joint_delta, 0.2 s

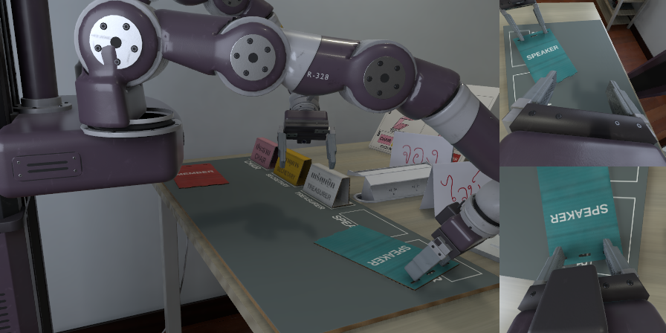R joints 19 96 -10 44 -151 -75 40, 543 -244 30, -17 55 -82, 95 30 0, 76. L joints -1 36 53 54 -131 -70 -142, 441 23 157, -29 -70 -65, -93 37 2, 94. Torso joints 727. Base. Camera -1 -793 400, 34 90 -27, 93 -36 0

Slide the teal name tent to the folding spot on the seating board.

R500508499491498497503501 L500500499499500500501500 B500500500
